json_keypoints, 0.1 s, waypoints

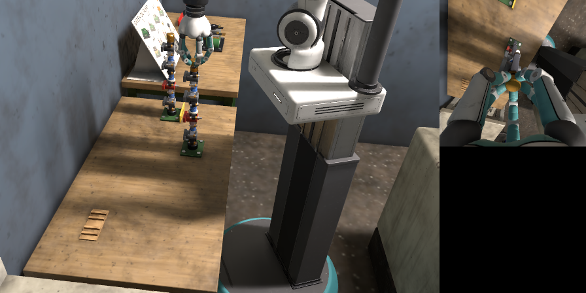R 318 -198 365, 0 0 -100, -62 78 0, 25, tips 0 -19 146, 19 -5 146, 13 17 146, -11 17 147, -19 -6 146. Base. Camera 618 1004 937, -26 -76 -60, -96 28 6
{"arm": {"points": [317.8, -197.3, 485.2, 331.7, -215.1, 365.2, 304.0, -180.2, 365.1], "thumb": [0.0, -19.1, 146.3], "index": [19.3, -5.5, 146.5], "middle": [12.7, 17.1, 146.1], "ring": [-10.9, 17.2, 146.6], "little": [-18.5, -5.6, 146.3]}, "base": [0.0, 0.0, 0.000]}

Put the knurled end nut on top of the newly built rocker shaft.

{"arm": {"points": [317.3, -196.6, 486.0, 326.6, -209.1, 366.1, 308.4, -185.4, 365.9], "thumb": [2.0, -6.1, 139.2], "index": [6.3, -0.5, 139.5], "middle": [0.8, 6.1, 138.1], "ring": [2.1, 1.2, 134.6], "little": [-2.5, -0.6, 137.3]}, "base": [0.0, 0.4, 0.000]}
